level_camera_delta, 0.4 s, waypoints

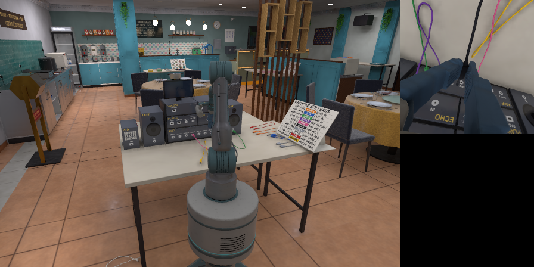R 67 541 1557, -9 97 24, -93 0 -36, 10. Base. Camera 1511, 0 36 93, 100 1 0

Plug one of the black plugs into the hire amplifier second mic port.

R456589558501500500490 B500500500
